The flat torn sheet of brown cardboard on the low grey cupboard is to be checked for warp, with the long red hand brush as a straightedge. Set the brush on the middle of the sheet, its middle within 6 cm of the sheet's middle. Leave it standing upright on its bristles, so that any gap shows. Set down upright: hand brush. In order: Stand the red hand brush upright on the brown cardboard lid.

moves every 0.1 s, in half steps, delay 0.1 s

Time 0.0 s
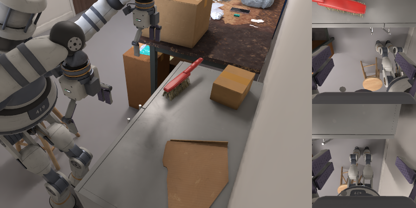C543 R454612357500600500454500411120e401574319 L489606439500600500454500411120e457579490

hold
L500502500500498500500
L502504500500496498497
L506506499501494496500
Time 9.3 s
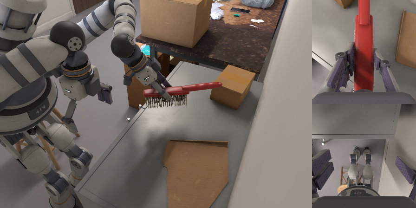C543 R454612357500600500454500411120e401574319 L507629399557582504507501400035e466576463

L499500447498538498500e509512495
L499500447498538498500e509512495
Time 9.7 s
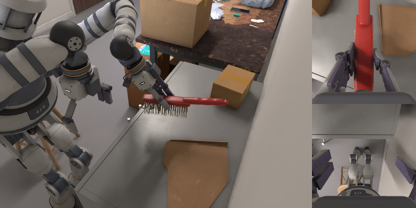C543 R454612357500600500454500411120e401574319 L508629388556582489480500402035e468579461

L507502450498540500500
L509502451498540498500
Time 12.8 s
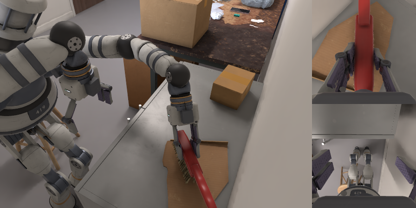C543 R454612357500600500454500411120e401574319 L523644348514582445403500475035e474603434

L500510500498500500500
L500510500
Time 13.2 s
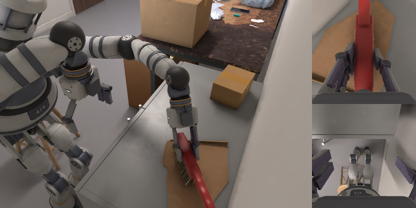C543 R454612357500600500454500411120e401574319 L523646348514582444403500475035e475604435

L500504502
L500504500
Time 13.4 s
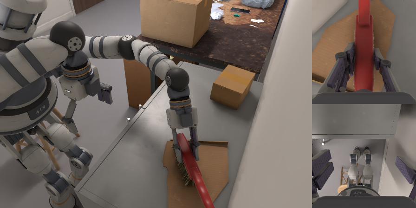C543 R454612357500600500454500411120e401574319 L523647349514582444403500475035e475604435

L500504500
L500504500
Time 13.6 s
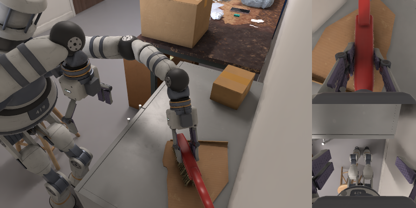C543 R454612357500600500454500411120e401574319 L523647349514582444403500475035e475604435

hold
L500502502
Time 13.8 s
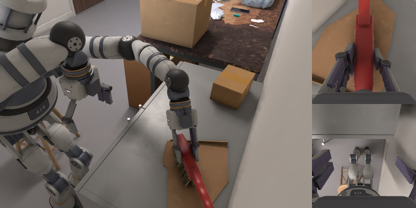C543 R454612357500600500454500411120e401574319 L523648348514582444403500475035e475605435

L500502502
L500502500
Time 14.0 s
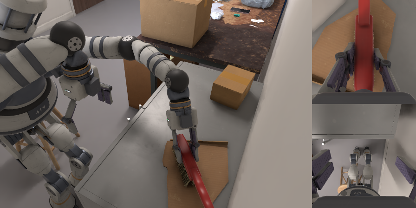C543 R454612357500600500454500411120e401574319 L523648349514582444403500475035e475605435

L500502500
L500502500
L500504500
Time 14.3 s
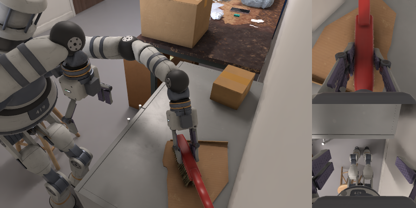C543 R454612357500600500454500411120e401574319 L523648349514582444403500475035e475605435

hold
L500498500
hold
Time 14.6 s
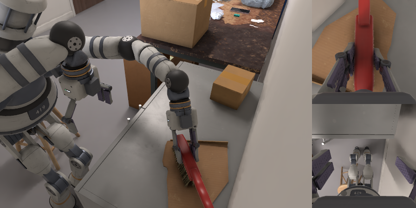C543 R454612357500600500454500411120e401574319 L523648349514582444403500475035e475605435

hold
hold
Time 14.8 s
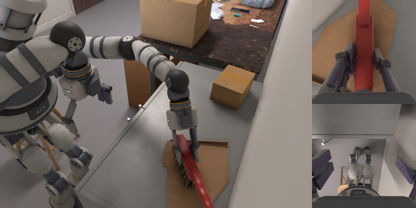C543 R454612357500600500454500411120e401574319 L523648349514582444403500475035e475605435

hold
hold
L500500500500500500515
L500500500500500500505
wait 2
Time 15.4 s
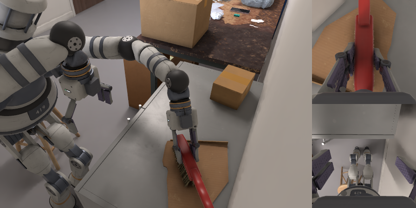C543 R454612357500600500454500411120e401574319 L523648349514582444403500475035e475605435

hold
hold
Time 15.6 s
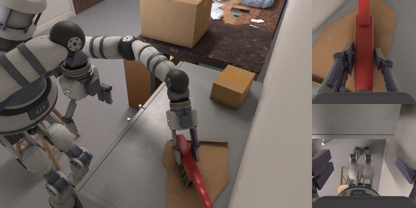C543 R454612357500600500454500411120e401574319 L523648349514582444403500475040e475605435

L500500500500500500510
hold
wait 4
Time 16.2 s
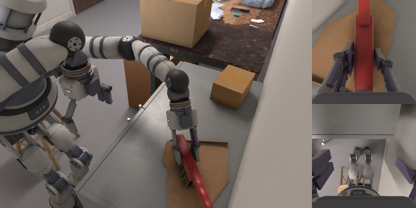C543 R454612357500600500454500411120e401574319 L523648349514582444403500475040e475605435

hold
hold
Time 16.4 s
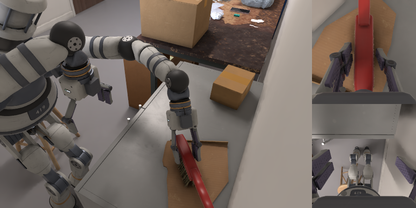C543 R454612357500600500454500411120e401574319 L523648349514582444403500475050e475605435

L500500500500500500512
hold
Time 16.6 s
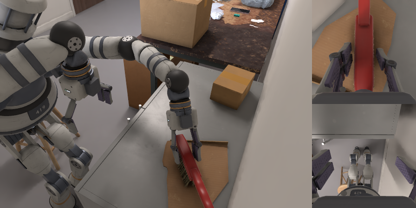C543 R454612357500600500454500411120e401574319 L523648349514582444403500475060e475605435

hold
hold
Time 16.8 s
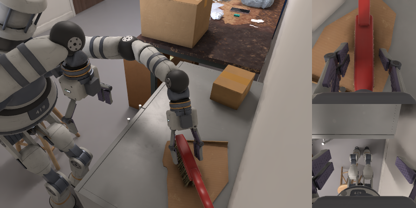C543 R454612357500600500454500411120e401574319 L523648349514582444403500475062e475605435

L500498502500500500509
L499496504
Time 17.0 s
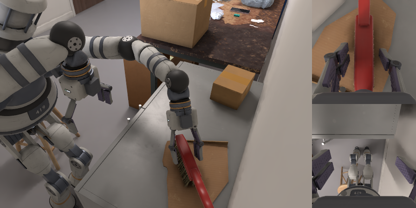C543 R454612357500600500454500411120e401574319 L523648349514582444403500475065e475605435

L499490508500500500505
L499482510
